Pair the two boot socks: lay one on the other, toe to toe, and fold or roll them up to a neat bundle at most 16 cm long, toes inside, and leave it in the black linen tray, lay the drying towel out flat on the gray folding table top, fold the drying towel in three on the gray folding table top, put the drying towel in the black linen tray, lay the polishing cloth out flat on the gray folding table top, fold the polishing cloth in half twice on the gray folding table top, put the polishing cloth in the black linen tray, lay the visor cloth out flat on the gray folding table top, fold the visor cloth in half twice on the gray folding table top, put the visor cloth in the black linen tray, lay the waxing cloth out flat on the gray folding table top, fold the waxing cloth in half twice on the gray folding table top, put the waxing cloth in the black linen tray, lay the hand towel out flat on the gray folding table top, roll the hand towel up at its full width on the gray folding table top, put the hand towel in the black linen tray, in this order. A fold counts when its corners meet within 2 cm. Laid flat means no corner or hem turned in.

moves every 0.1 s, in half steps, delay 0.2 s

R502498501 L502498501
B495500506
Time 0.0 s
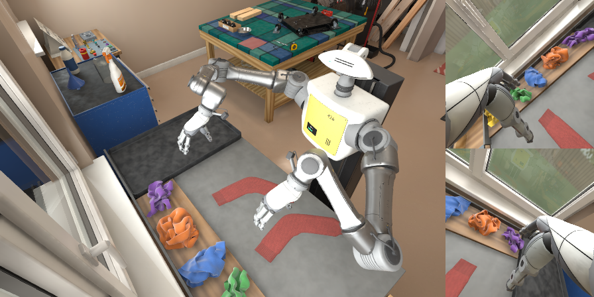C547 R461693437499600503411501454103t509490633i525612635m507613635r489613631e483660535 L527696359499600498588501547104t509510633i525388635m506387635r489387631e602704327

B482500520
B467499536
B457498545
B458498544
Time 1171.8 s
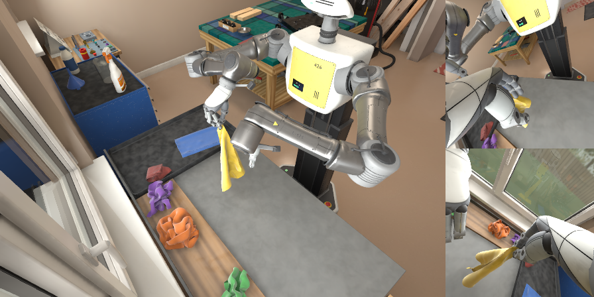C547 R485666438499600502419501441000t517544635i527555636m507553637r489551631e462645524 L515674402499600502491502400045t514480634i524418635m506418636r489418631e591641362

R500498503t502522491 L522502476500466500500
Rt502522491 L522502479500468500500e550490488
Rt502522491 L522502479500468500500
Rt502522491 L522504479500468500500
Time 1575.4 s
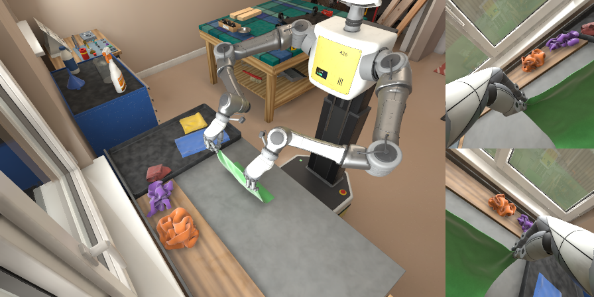C547 R477718455499600502420500440000t517544636i526553635m506551636r489552631e493655560 L514715403499600498580502560000t517457635i526446636m507446636r489449632e622673392

R492464494t503525490e498476489 L492466494t503476490
R489458492t503525490 L490458493t503476490
R485454490t503525490 L490452490t503476490
R487454491t503525490 L490452490t503476490
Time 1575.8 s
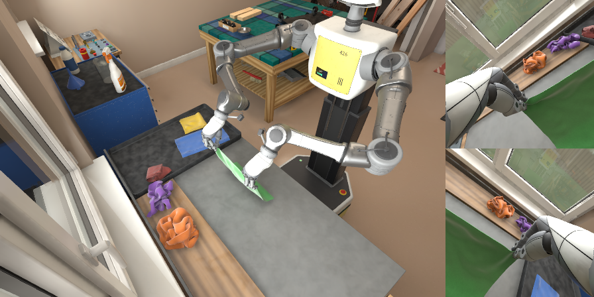C547 R476712454499600502420500440000t517544636i526553635m506551636r489552631e493652559 L513709402499600498580502560000t517457635i526446636m507446636r489449632e620670392

R488452489t503525490 L487450491t503476490
R486450488t503525490 L486452492t503476490
R485450490t503525490 L484452491t503476490
R484452491t503525490e500470483 L484452489t503476490
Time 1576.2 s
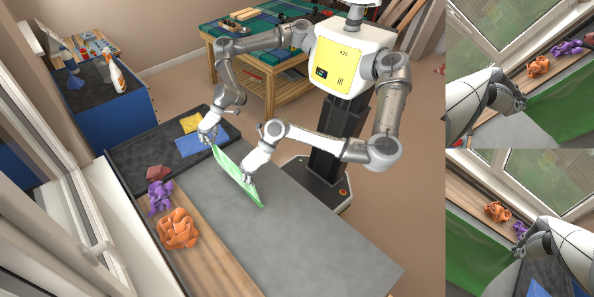C547 R472703451499600502420501440000t517544636i526553635m506551636r489552631e492646557 L510700400499600498580502560000t517457635i526446636m507446636r489449632e618664391

R485452490t503525490 L481452489t503476490e475468504
R485454490t503525490 L482454490t503476490
R491460491t503525490 L489460492t503476490
R495474497t503525490 L496476495t503476490
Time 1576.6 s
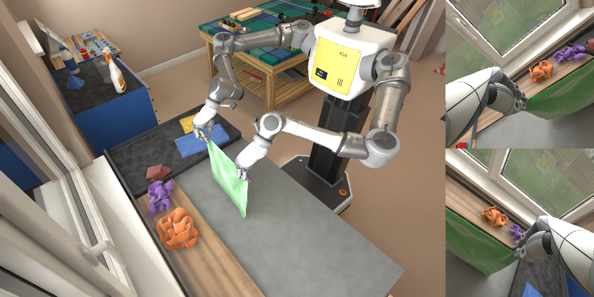C547 R469693449499600502420501440000t517544636i526553635m506551636r489552631e492640555 L506690397499600498580502560000t517457635i526446636m507446636r489449632e614659392

Rt503525490 L498486499t503476490
Rt503525490 Lt503476490
R502498501t503525490 Lt503476490
Rt503525490 Lt503476490
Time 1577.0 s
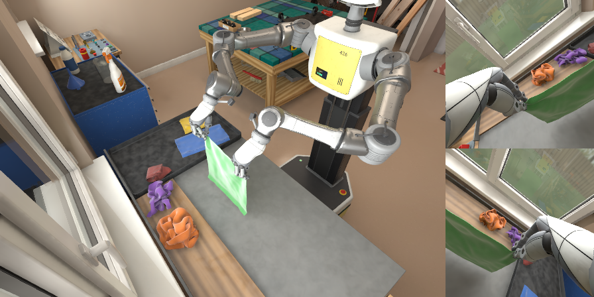C547 R467689447499600502420501440000t517544636i526553635m506551636r489552631e493636553 L504686396499600498580502560000t517457635i526446636m507446636r489449632e612655392

Rt503525490 Lt503476490
Rt503525490 Lt503476490
Rt503525490 Lt503476490
Rt503525490 Lt503476490
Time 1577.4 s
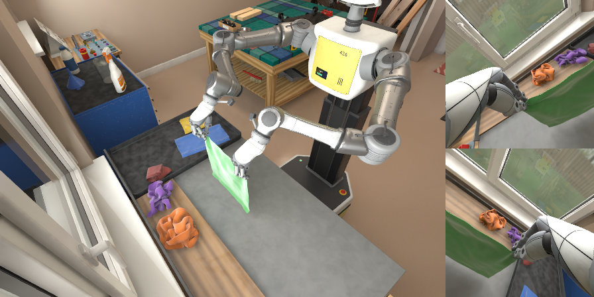C547 R467689447499600502420500440000t517544636i526553635m506551636r489552631e493636553 L504686396499600498580502560000t517457635i526446636m507446636r489449632e612655392

Rt503525490 Lt503476490
Rt503525490 Lt503476490
Rt503525490 Lt503476490
Rt503525490 Lt503476490
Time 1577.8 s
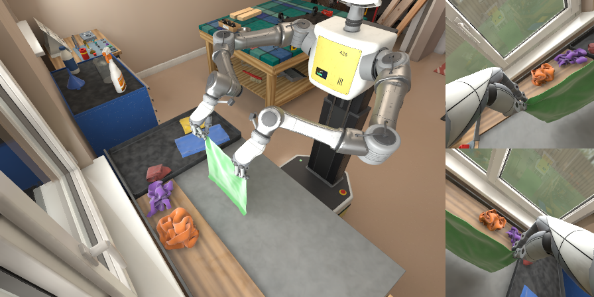C547 R467689447499600502420500440000t517544636i526553635m506551636r489552631e493636553 L504686396499600498580502560000t517457635i526446636m507446636r489449632e612655392

Rt503525490 Lt503476490
Rt503525490 Lt503476490
Rt503525490 Lt503476490
Rt503525490 Lt503476490
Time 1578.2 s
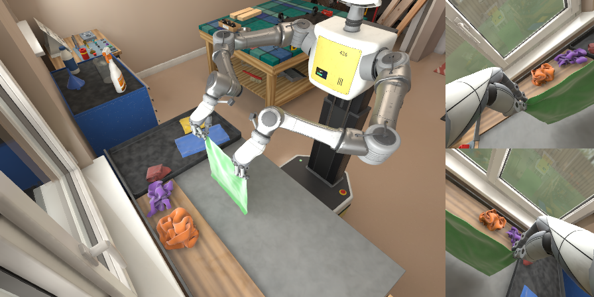C547 R467689447499600502420500440000t517544636i526553635m506551636r489552631e493636553 L504686396499600498580502560000t517457635i526446636m507446636r489449632e612655392

Rt503525490 Lt503476490
Rt503525490 Lt503476490
Rt503525490 Lt503476490
Rt503525490 Lt503476490
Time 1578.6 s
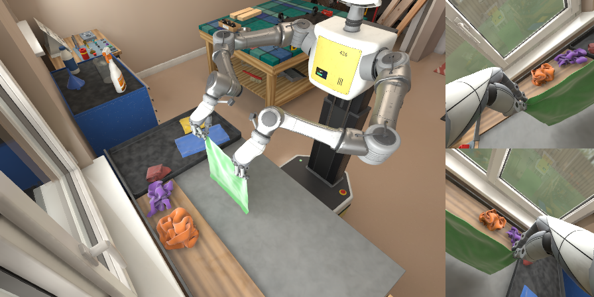C547 R467689447499600502420500440000t517544636i526553635m506551636r489552631e493636553 L504686396499600498580502560000t517457635i526446636m507446636r489449632e612655392

Rt503525490 Lt503476490
Rt503525490 Lt503476490
Rt503525490 Lt503476490
Rt503525490 Lt503476490
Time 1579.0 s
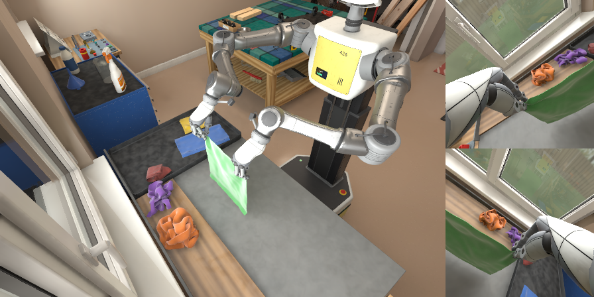C547 R467689447499600502420500440000t517544636i526553635m506551636r489552631e493636553 L504686396499600498580502560000t517457635i526446636m507446636r489449632e612655392

Rt503525490 Lt503476490
Rt503525490 Lt503476490
Rt503525490 Lt503476490
Rt503525490 Lt503476490
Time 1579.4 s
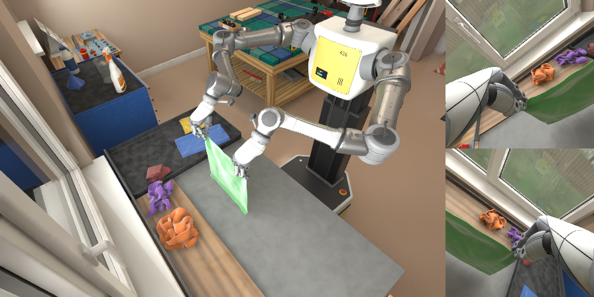C547 R467689447499600502420500440000t517544636i526553635m506551636r489552631e493636553 L504686396499600498580502560000t517457635i526446636m507446636r489449632e612655392

Rt503525490 Lt503476490
R505502503t503525490 L503502502t503476490
R508514506t503525490 L508512503t503476490
R511526508t503525490 L514524508t503476490
R516536511t503525490 L519534511t503476490
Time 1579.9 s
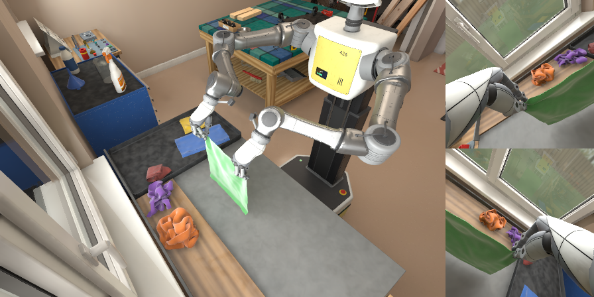C547 R468689448499600502420500440000t517544636i526553635m506551636r489552631e493637553 L504686396499600498580502560000t517457635i526446636m507446636r489449632e612655392

R523538516t503525490 L521540515t503476490
R528536520499500502500t503525490 L526536518t503476490
R530534523t503525490 L531534522499500502500t503476490
R533528523499500502500t503525490 L534530524t503476490
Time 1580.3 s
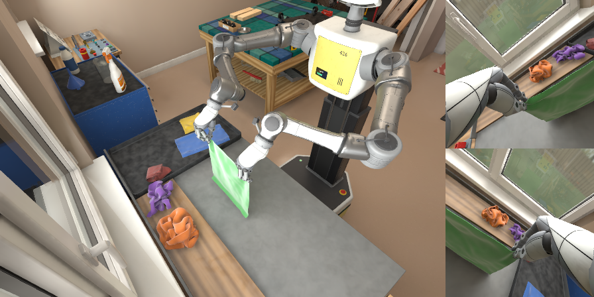C547 R471697450499600502420500440000t517544636i526553635m506551636r489552631e492641556 L508694398499600498580502560000t517457635i526446636m507446636r489449632e615659391

R536526525499500502500t503525490 L536528525499500502500t503476490
R538524526499500502500t503525490 L538526526499500502500t503476490e525518496
R538524529499500502500t503525490 L539526528499500502500t503476490
R538524529498500503500t503525490 L536524528498500503500t503476490
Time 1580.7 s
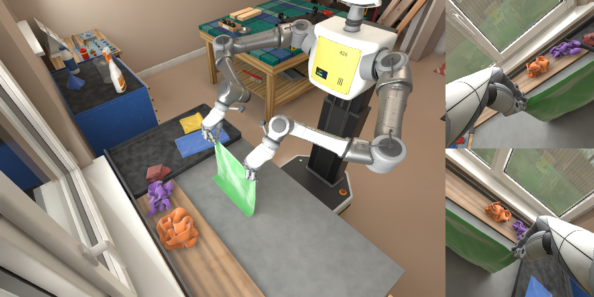C547 R478704455497600501420498440000t517544636i526553635m506551636r489552631e492646560 L515700403497600497580504560000t517457635i526446636m507446636r489449632e620665390

R536526528t503525490 L536526528t503476490
R536528525499500502500t503525490e501518516 L536526525499500502500t503476491
R536528525498500503500t503525490 L536528525499500502500t503476491
R539526525t503525490 L538528526498500503500t503476490
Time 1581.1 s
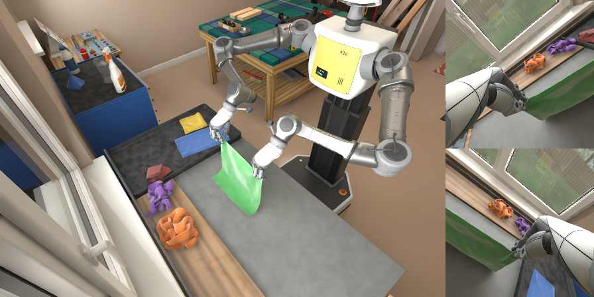C547 R485709461495600499420496440000t517544636i526553635m506551636r489552631e492650566 L522706409495600495580507560000t517457635i526446636m507446636r489449632e626669390

R536526525498500503500t503525490 L538526529498500503500t503476490
R535526527t503525490 L539526528498500503500t503476490e522520501
R536528528498500503500t503525490 L538526526t503476490
R538528526t503525490e505524513 L536526525499500502500t503476490
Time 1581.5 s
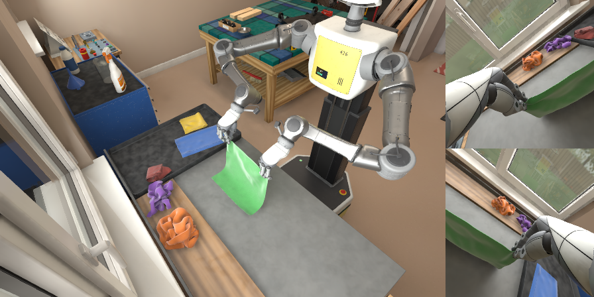C547 R492715466493600497420492441000t517544636i526553635m506552636r489552631e492655570 L530712415493600494580510560000t517457635i526446636m507446636r489449632e632675390

R539524525498500503500t503525490 L536526525498500503500t503476490
R540524526498500503500t503525490 L538524526t503476490
R540524526498500503500t503525490 L538524526498500503500t503476490
R538524526498500503500t503525490e506522512 L538524526498500503500t503476490
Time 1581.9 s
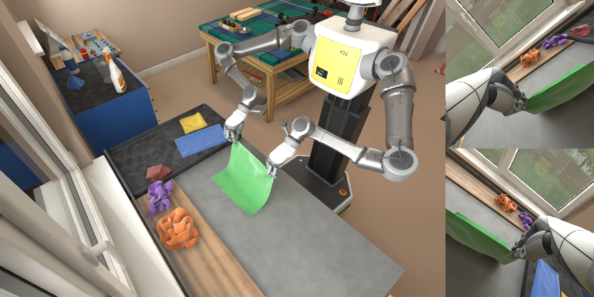C547 R500721471490599496420490441000t517544636i526553635m506552636r489552631e493660573 L537718420490599492579512560000t517457635i526446636m507446636r489449632e637679390

R536524528498500503500t503525490 L538524526498500503500t503476491
R536522528498500503500t503525490 L538524526498500503500t503476491
R540524530498500503500t503525490 L538524529498500503500t503476490
R540522530498500503500t503525490 L538522529496500502500t503476490e518522505
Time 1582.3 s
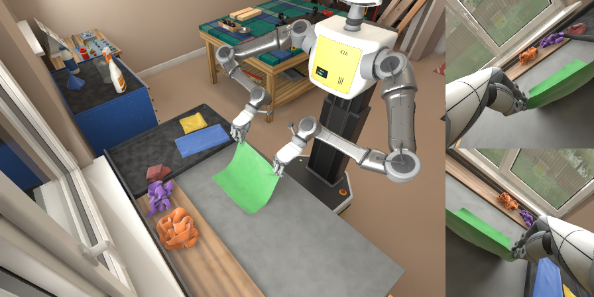C547 R507726477488599494420486441000t517544636i526553635m506551636r489552631e495666576 L545723425488599490579516560000t517457635i526446636m507446636r489449632e643685392

R535520527498500503500t503525490 L535520527496500502500t503476490
R527516521t503525490e505516506 L528516520t503476490
R518508513499500502500t503525490 L518510513t503476490
Rt503525490 L508504506500500500500t503476490
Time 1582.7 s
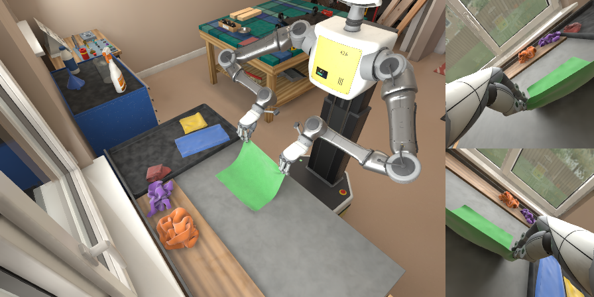C547 R515731483485599492421483442000t517544636i526553635m506551636r489552631e497673580 L552728431486598488578519559000t517457635i526446636m507446636r489449632e647690394

Rt503525490 Lt503476490
R500500500t503525490 Lt503476491
Rt503525490 L502498501t503476491
R498498499501498498500t503525490 L498498499t503476490
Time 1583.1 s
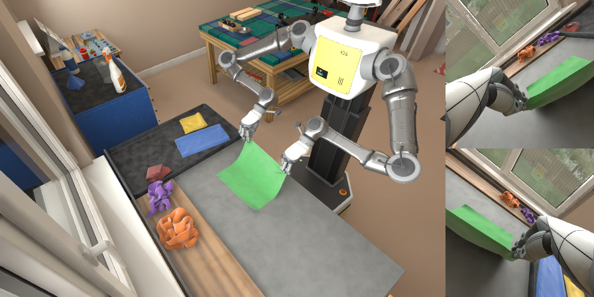C547 R516732484485599491421483442000t517544636i526553635m506551636r489552631e498674580 L554729432485598488578519559000t517457635i526446636m507447636r489449632e649692395

R489494495502498497500t503525490 L491496491502500497500t503476490
R476494488505500493500t503525490 L482494485506500492500t503476490
R467494481508500489500t503525490 L469494478508500489500t503476490
R461494475510500485500t503525490 L464494475509502487500t503476490
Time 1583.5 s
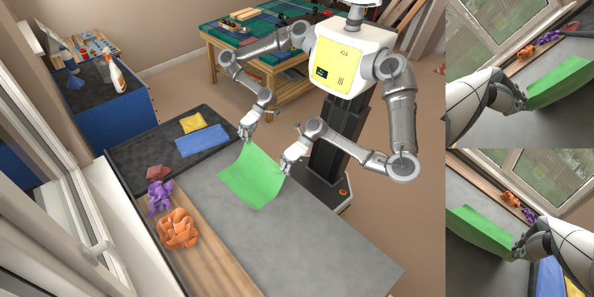C547 R514731483487599493421485441000t517544636i526553635m506551636r489552631e497673580 L552729431487599489579517559000t517457635i526446636m507446636r489449632e648691395

R461496472510500485500t503525490e487466474 L462496474509500487500t503476490e466468489
R464498472510500485500t503525490 L464500472510500485500t503476490
R465504473510500485500t503525490 L462504474511500484500t503476490
R464510475511500484500t503525490 L462510474511500484500t503476491
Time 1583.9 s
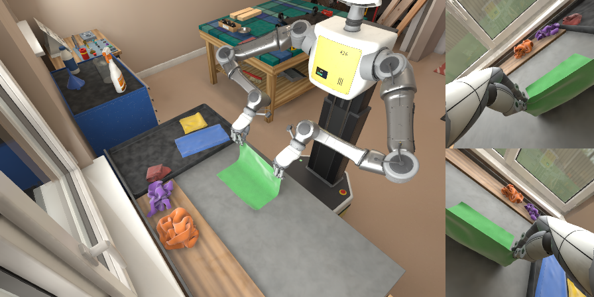C547 R507731477497600501420498440000t517544636i526553635m506552636r489552631e495667577 L545728425497600496580505560000t517457635i526446636m507446636r489449632e642686393

R462514474511500484500t503525490 L462514474512500486500t503476491
R464516475510500485500t503525490 L467516474512500486500t503477491
R466518476510500485500t503525490e498488462 L468518475510500485500t503478491
R467520477510500485500t503525490 L470520477510500485500t502478491
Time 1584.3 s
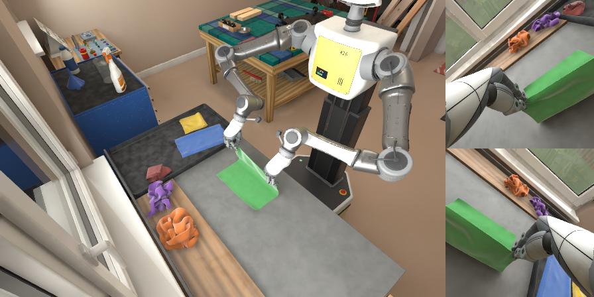C547 R499734472509599510421513441000t517544636i526553635m506552636r489552631e494662570 L537731420509599506580489559000t517455635i527446636m507446636r489449632e635682392

R469522478509500487500t503525490 L471522479509500487500t502479491
R471526479509500487500t503525490 L472526478509500487500t502479491
R474530482509500487500t503525490 L473528479509500487500t502479491
R474532484509500487500t503525490 L475532480509500487500t502479491
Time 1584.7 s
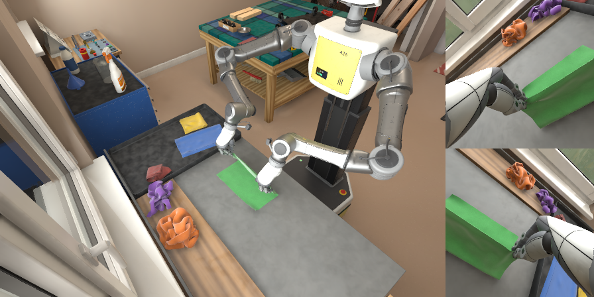C547 R493739467520596518423527442000t517545636i526553635m506552636r489552631e494661562 L530736415520597514578476558000t518454635i527446636m507446636r489449632e627680394

R473532483508500489500t503524490 L475534483509500487500t502479491
R474532482508502489500t503524490 L477534484509500487500t502479491
R474534482509500487500t503524490 L477532484508500489500t502479491e453496525
R475534483509500487500t503524490 L479532485508500489500t502479491
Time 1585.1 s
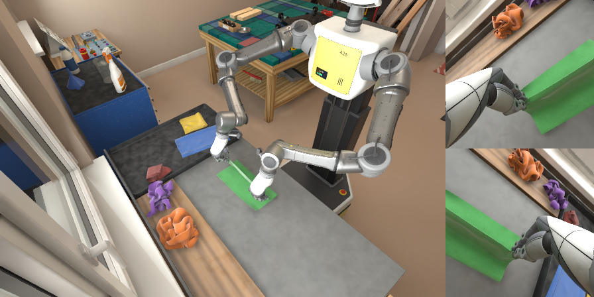C547 R487746463530592525426539445000t517545635i526553635m506552636r489552631e496663554 L525744410530593521574463556000t518454634i527445636m507446636r489449632e619680397

R479532485510500490500t503524490 L480532486508500489500t502479491
R480534486510500490500t503524490 L483534486508500489500t502479491
R480534486508500489500t503524491 L485536487506500487500t502479492
R484532489508500489500t503524491 L487534491506500487500t502479492
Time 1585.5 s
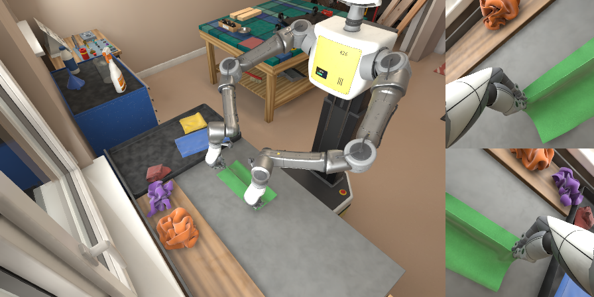C547 R482754460539586532431550448000t517545635i526553635m506552636r489552631e500666542 L520751407539588528570452552000t518454634i527445636m507446636r489449632e609680402

R487528494507500493500t503524491 L487526494507500490500t502479492
R494516498505500496500t503524490 L495516497503500495500t502479491
R499506502t503524490 L500506500t502479491
R503498502t503524490 Lt502479491
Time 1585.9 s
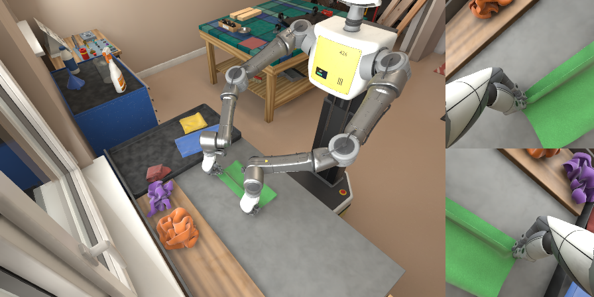C547 R479760457546581536435559452000t518545635i526553635m506552636r489552631e507671529 L517758405546582534566443549000t518454635i527445636m507446636r489449632e598680411

Rt503524491 Lt502479492
Rt503524491 Lt502479492
Rt503524491 Lt502479491
Rt503524491 Lt502480491
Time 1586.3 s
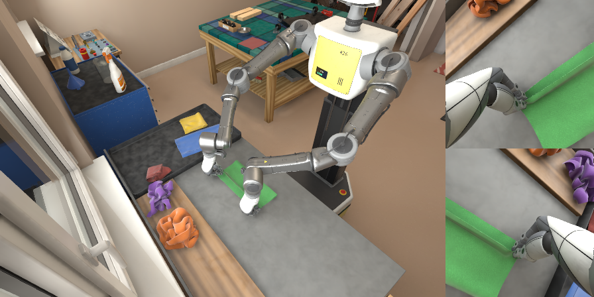C547 R479761457546581537435559452000t518545635i526553635m506552636r489552631e508672527 L517759405546582533566443549000t518454635i527445636m507446636r489449632e597681412

R502494501499500502500t501515493i497494497m500498497r500505501 L502494501t501488494i496509496m500502497r500495500
R502490501498500503500t499498498i500510502m501511500r500512501 L500490500498500503500t499504498i499492501m500491499r500486501
R497490500494500508500t497484499i499515500m500516500r500516501 L497488498494500508500t497516500i500484500m500483500r500481500
R494490498491500513500t497482499i501520500m500514500r500519501 L496490495491500513500t497519501i499482500m500483500r500487500
R493492495487500515500t497484500i499517498m500513500r500512499e485492521 L493492495489500516500t497516501i499487499m500488500r500491499
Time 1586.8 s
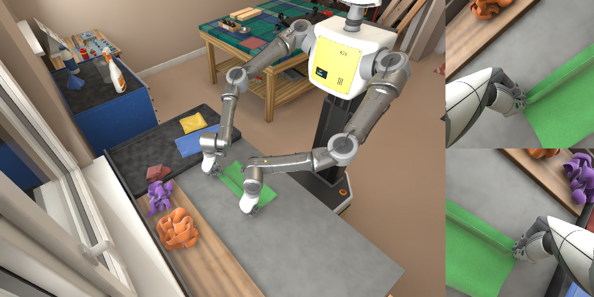C547 R478760457544582536434557451000t517543634i525556636m507558635r489559632e508671528 L516758404545583532567445550000t518455633i526442636m507440635r489440632e598680412

R493494495486500517500t499493500i500509499 L493494495487500518500t499507500m500495500r500494500
R495494497487500518500t500499500m500504500 L496496495487500518500t500501500m500499500
R498498499487500518500i500499500 L497498498487500518500r500498500
R498500499486500517500 L498500499487498518500
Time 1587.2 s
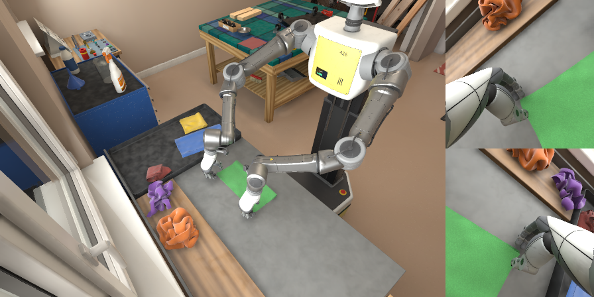C547 R476759455534590528428545447031t515527634i525575635m507574636r489574631e504669534 L514757403535591524573458554031t515473634i525426635m507426635r489427631e603682408

R500502500486500517500 L500502500487500518500e524512490
R500502500487500518500 L500502500486500520500
R502504501487500518500 L498504499489500519500
R501502498485500518500 L498504499489500519500
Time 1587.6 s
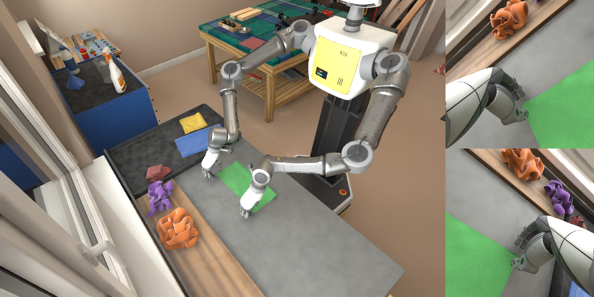C547 R475760454522596520423529443030t515527634i525574635m506573636r489574631e501670541 L513757402523596515577473558030t515472634i525426635m507426635r489426631e609684405

R500504500485500518500 L498504499487500518500
R499508502486500517500 L500506500486500520500
R498510499487500518500 L500510500487500518500
R500508500490500515500 L500510500490500515500
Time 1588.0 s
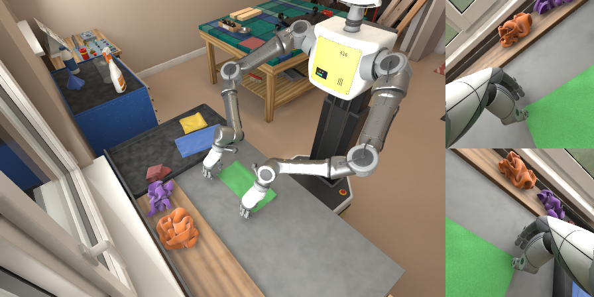C547 R473761453509599510421513441030t515528634i525574635m506573636r489574631e501674547 L512758401509599506580489560030t515472634i525426635m507426635r489426631e615688404

R503504500490500510500 L500506503492500511500
hold
R502500501498500503500
L502498501499500502500
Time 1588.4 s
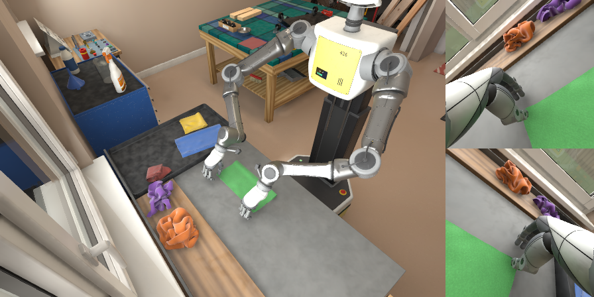C547 R473763452500600502420501440030t515528634i525574635m506573636r489574631e502679551 L512760401500600498580501560030t515472634i525426635m507426635r489426631e619693404

hold
L502498501
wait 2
R500490503 L500488500
R500478503e493482495 L500476500
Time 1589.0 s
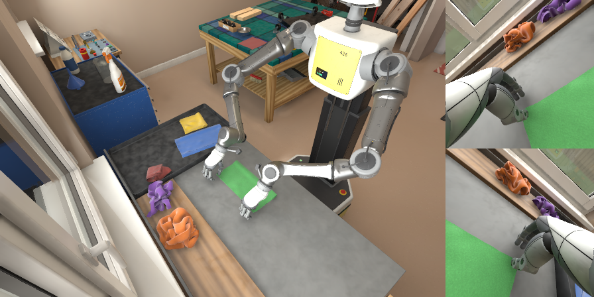C547 R473763452499600502420500440030t515528634i525574635m506573636r489574631e502680551 L511760401499600498580502560030t515472634i525426635m507426635r489426631e620694405

R500466500500496500500 L502464501500502500500
R503458500499490502500 L504458501499504502500e500476483
R505452503499482502500 L507456500498506503500
R508450506496474502500 L510458500499508504500
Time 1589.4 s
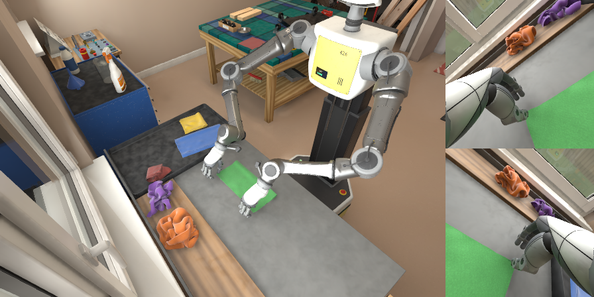C547 R472758452499600502421500439030t515528634i525574635m506573636r489574631e501677552 L511755401499600498581502559030t515472634i525426635m507426635r489426631e620692403

R509454511496470502500 L517460497499510504500
R512456514496470502500 L521462495498510503500
R517456514496470502500 L526464494498510503500
R518460515496470502500 L529466493498510503500
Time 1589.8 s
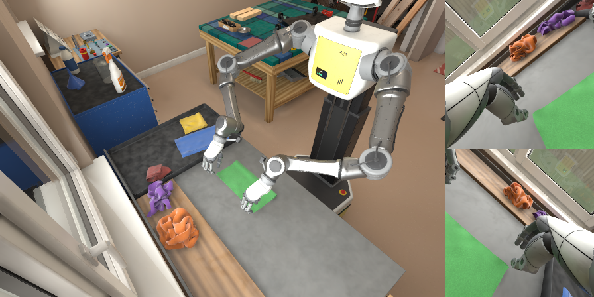C547 R474749454496600499434497425030t515528634i525574635m506573636r489574631e497670558 L514747400495600496584506554030t515472634i525426635m507426635r489426631e624687399

R517468514496474502500e489464519 L526474494498508503500
R515476510499482502500 L521482498
R510486507500490500500 L513490499500502500500
hold
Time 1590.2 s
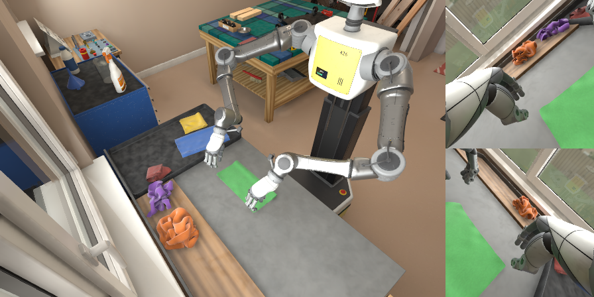C547 R477741456494600495450493414030t515528634i525574635m506573636r489574631e494663565 L519741399493600494587509549030t515472634i525426635m507426635r489426631e631684394

hold
hold
hold
hold
